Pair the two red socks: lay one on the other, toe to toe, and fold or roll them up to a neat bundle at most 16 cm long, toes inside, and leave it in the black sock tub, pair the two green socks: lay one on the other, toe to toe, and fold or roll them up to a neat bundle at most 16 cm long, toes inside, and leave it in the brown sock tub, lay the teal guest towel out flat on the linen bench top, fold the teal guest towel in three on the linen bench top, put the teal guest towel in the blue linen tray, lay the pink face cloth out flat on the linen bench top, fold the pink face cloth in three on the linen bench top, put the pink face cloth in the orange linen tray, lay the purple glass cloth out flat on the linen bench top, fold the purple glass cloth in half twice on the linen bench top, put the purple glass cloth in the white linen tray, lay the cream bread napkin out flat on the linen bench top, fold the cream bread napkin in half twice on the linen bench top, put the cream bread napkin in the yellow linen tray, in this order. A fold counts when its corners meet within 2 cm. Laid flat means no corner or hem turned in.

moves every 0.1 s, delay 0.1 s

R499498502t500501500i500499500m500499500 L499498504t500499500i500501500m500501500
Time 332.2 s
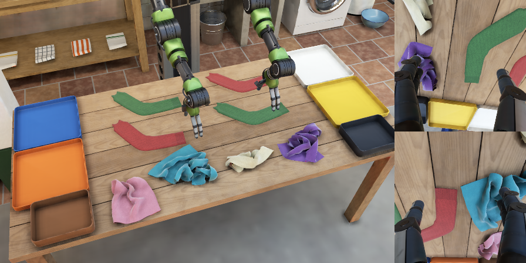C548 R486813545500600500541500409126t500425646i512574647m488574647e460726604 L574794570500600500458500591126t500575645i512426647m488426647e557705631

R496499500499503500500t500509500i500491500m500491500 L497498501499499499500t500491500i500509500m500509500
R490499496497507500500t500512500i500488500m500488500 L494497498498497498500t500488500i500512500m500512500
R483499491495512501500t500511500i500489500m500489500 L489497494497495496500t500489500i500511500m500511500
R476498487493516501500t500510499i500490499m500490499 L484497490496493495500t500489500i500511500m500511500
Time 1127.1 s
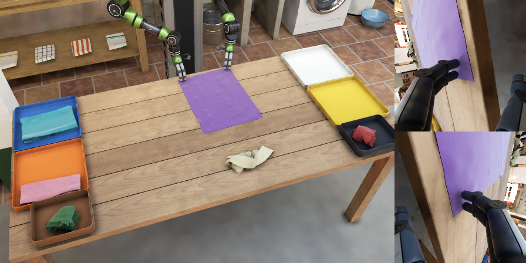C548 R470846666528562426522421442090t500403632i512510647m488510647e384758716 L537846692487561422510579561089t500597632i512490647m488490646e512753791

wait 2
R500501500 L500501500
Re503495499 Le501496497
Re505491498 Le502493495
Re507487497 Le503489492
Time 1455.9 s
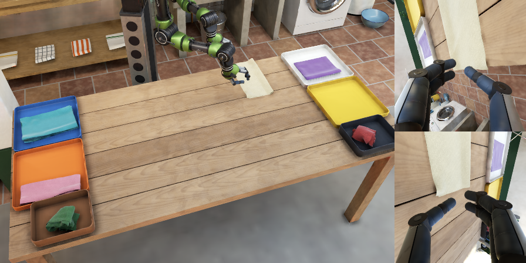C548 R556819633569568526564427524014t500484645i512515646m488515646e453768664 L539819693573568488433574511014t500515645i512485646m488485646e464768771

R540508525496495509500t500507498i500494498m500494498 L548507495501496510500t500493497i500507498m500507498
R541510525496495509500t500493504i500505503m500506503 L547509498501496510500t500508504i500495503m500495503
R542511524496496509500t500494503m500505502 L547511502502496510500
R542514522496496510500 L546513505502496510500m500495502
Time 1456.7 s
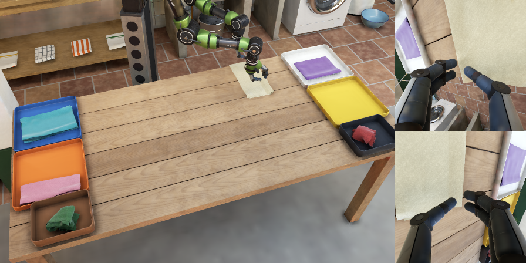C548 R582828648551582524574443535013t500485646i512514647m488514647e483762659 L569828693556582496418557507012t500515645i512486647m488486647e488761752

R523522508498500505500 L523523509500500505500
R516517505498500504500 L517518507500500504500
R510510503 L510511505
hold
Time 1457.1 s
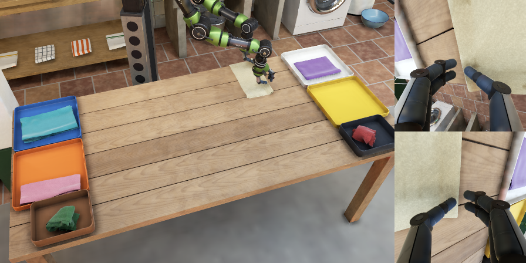C548 R591836650546586522578449537013t500485646i512514647m488514647e496755658 L578836696551586496414551507013t500516645i512485647m488486647e498756748

hold
R499499501
hold
hold
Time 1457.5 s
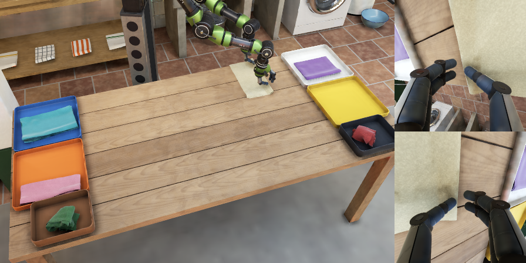C548 R592838651545587522578450537013t500485646i512514647m488514647e499754658 L579837697550587496414550507013t500516645i512485647m488486647e500755747

R500503501 L500503500
R500506501 L500506501
R501507501 L501507501
R501507502 L501507502
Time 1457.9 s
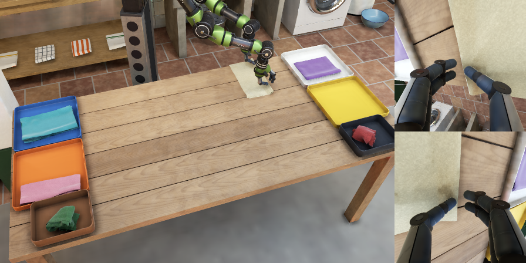C548 R592838651545587522578450537013t500485646i512514647m488514647e500753658 L580838697550587496414550507013t500516645i512485647m488486647e500755747

R502506502 L503506502
R503504502 L504505502
R504503502 L505503502
R504501503 L506502503
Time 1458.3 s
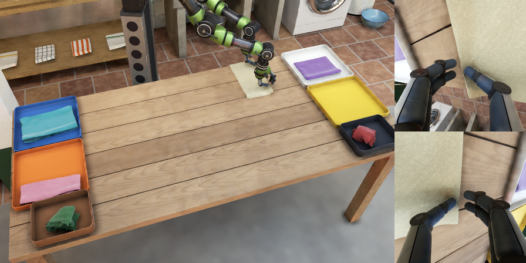C548 R593841651545587522578450537013t500485646i512514647m488514647e502752658 L581841697550587496414550507013t500516645i512485647m488486647e502754746

R504501503 L506501503
R504500503 L506501504
R504500502 L506500503
R503500502 L506500503
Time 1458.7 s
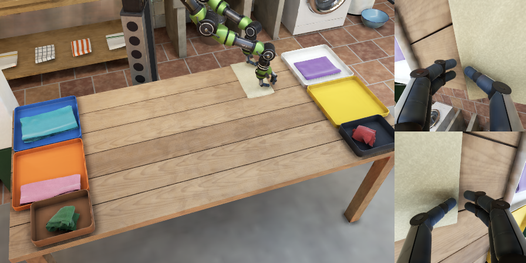C548 R595842652545587522578450537013t500485646i512514647m488514647e505750658 L583842697550587496414550507013t500516645i512485647m488486647e504752745

hold
L502499502
hold
hold
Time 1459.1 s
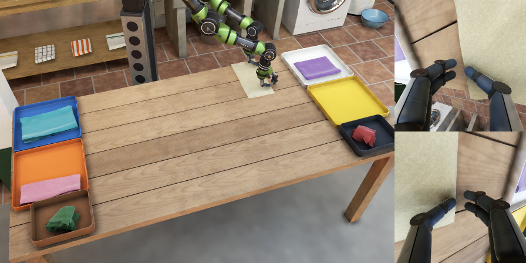C548 R596842652545587522578450537013t500485646i512514647m488514647e506749658 L584842698550587496414550507013t500516645i512485647m488486647e506751745

L499499501
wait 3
R499498501
R498498502
hold
hold
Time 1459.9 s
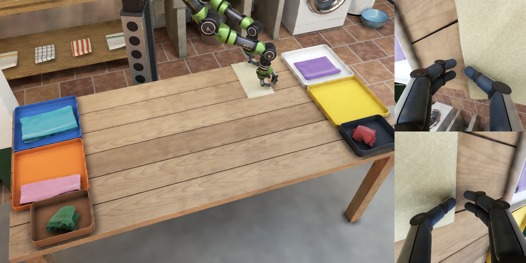C548 R596842652545587522578450537013t500485646i512514647m488514647e506749658 L585842698550587496414550507013t500516645i512485647m488486647e506751745

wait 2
R499496500 L499497501
R499490500e502491500 L499490501e502491499
R499480500e502482500 L499481501e502482499
R499472501e501475500 L499472501e501475499
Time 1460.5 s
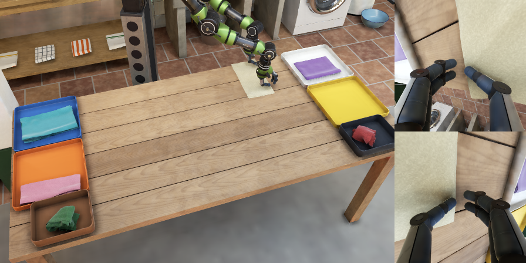C548 R596841652545587522578450537013t500485646i512514647m488514647e506749658 L585841698550587496414550507013t500516645i512485647m488486647e506751745

R498468501e500473500 L498468501e501472500
R498469501e501471500 L498469501e501471499
R498474501e505468499 L498474501e504468497
R499483501 L499484501
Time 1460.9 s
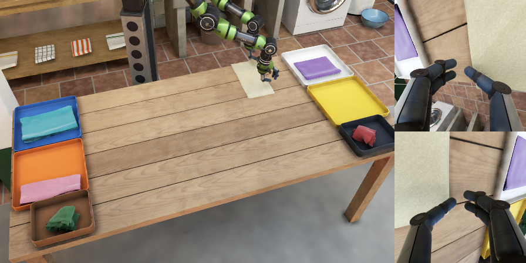C548 R596832652545587522578450537013t500485646i512514647m488514647e505741658 L585832698550587496414550507013t500516645i512485647m488486647e505743745

hold
hold
hold
hold
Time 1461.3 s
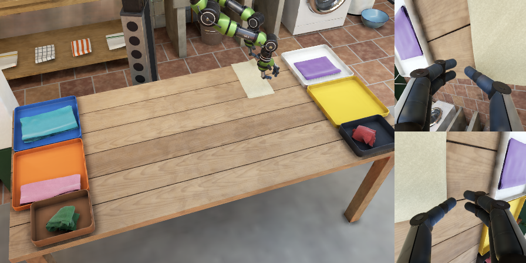C548 R596828652545587522578450537013t500485646i512514647m488514647e506736658 L585828698550587496414550507013t500516645i512485647m488486647e506738745

hold
R492498507500500498500 L494498506500503498500
R484498515501500496500 L489498510499505497500
R473498525502500494500 L482498517498509494500
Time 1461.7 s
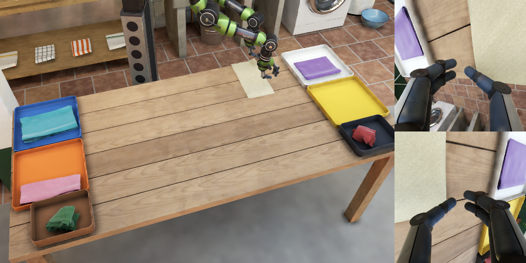C548 R595828653546586522578449537013t500485646i512514647m488514647e505737658 L584828699550586495414551508013t500516645i512485647m488486647e505738745

R466496532503500493500 L477497522497512492500
R461495537504501492500 L474497526496514491500
R460495539504501491500 L473496527496515491500
R459496539505500491500 L474496527496515491500
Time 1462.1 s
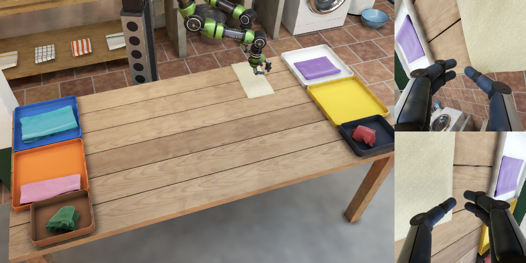C548 R585827663552582524574443535013t500485646i512514647m488514647e488747662 L577827705556582485420558517013t500516645i512485647m488486647e493747755

R460496539505500491500 L474497527497515490500
R460496538505500491500 L474497526497515490500
R460496538504500491500 L473498526497515490500
R459496538504500491500 L473497527496514491500
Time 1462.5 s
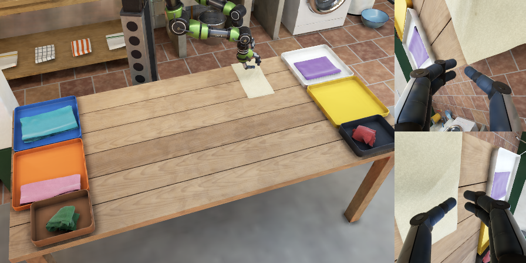C548 R572826675560575528568434532013t500485646i512514647m488514647e469753665 L569826713560575473430566527013t500516645i512485647m488486647e477753766

R459497538504500491500 L473497526496514491500
R462497536504500491500 L475497525497514491500
R466497532504500492500 L477497522497513491500
R473498526504500493500 L481497518498510493500
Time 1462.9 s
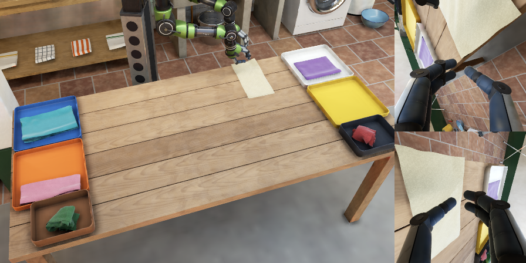C548 R560825687567568530561427529013t500485646i512514647m488514647e452755666 L561826721562568460442574535013t500516645i512485647m488486647e463755774

R479498520503500495500 L486498514498508495500
R487499513 L491498509
hold
hold
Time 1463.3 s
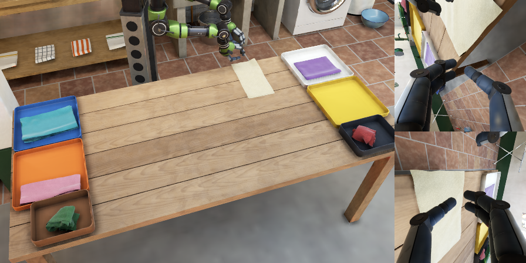C548 R554824693570563532558423527013t500485646i512514647m488514647e443755665 L557825725562564453449577538013t500516645i512485647m488486647e455755778

L499499500500500499500
hold
R498499500
hold
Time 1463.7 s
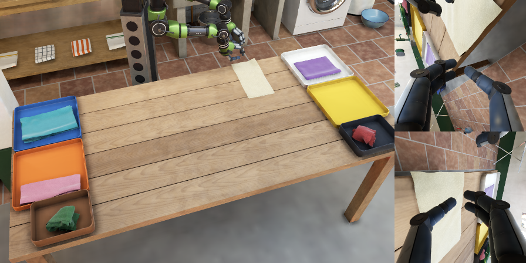C548 R554824694570563533557423526013t500485646i512514647m488514647e442755664 L557825725562563453450578538013t500516645i512485647m488486647e455755779

B500504496
B500510489
B501517480
B501524472
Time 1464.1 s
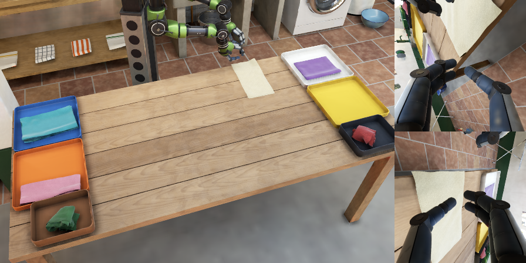C548 R553824693571563531558422525013t500485646i512514647m488514647e441755666 L557825724561563452451578540013t500516645i512485647m488486647e455755780

B502531465
B502537458
B503542451
B504547444
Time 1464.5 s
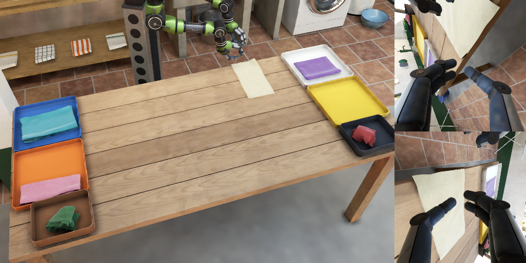C548 R552824694574563523561423518013t500485646i512514647m488514647e438755679 L559825725555563445456578545013t500516645i512485647m488486647e464755791

B504552439
B504557434
B505560430
B506563426
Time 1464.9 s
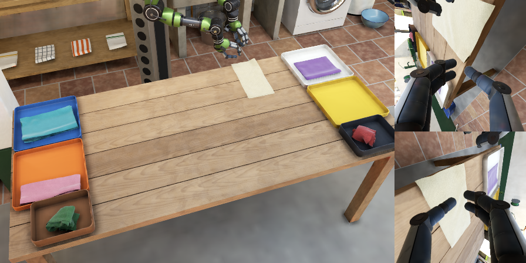C548 R549824696577563508563422506013t500485646i512514647m488514647e434755701 L562825724544563436465578553013t500516645i512485647m488486647e481755806

B507566424
B507567422
B507567421
B506568421
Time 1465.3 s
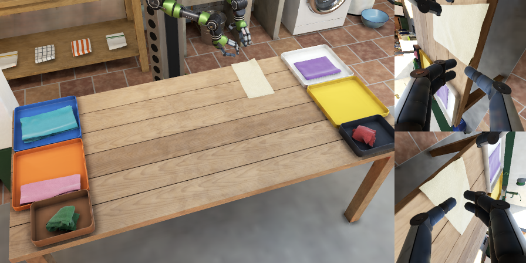C548 R547824698577563490563422491013t500485646i512514647m488514647e437755730 L566825723527563427478578559013t500516645i512485647m488486647e506755822

B506567422
B506565423
B506563426
B506561429
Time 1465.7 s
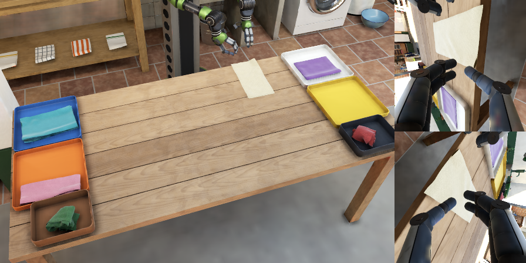C548 R545824701572563472559422477013t500485646i512514647m488514647e445755758 L570825721509563423493578562013t500516645i512485647m488486647e535755831

B505558433
B504553438
L499500500 B504548444
B503543450
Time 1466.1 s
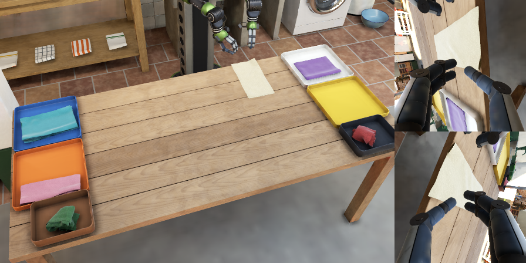C548 R545824704565563458553423466013t500485646i512514647m488514647e459755780 L573825718493563422505578563013t500516645i512485647m488486647e561755833

B502538456
B502531463
B502525471
B501518479
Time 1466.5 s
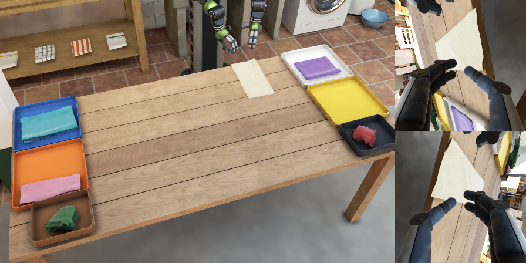C548 R544824705559563450548423459013t500485646i512514647m488514647e470755793 L574825716484563424513578561013t500516645i512485647m488486647e578755831

B500511487
B500505494
hold
hold
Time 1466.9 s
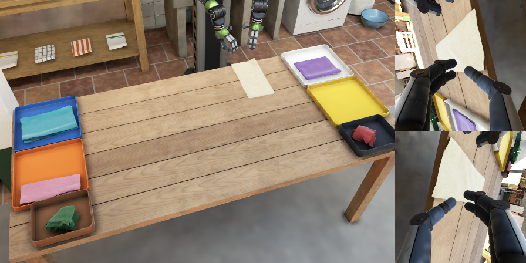C548 R544824706557563448547423457013t500485646i512514647m488514647e474755797 L574825715481563425516578561013t500516645i512485647m488486647e584755830

hold
hold
hold
hold
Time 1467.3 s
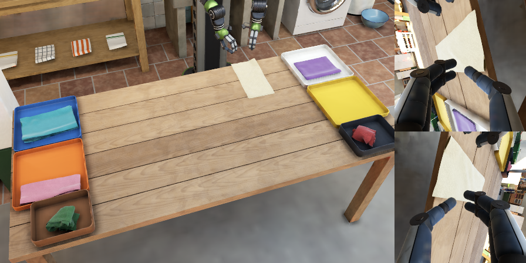C548 R544824706557563448547423457013t500485646i512514647m488514647e474755797 L574825715481563425516578561013t500516645i512485647m488486647e584755830

hold
hold
Lt500511500i500505500m500505500
Lt500520502
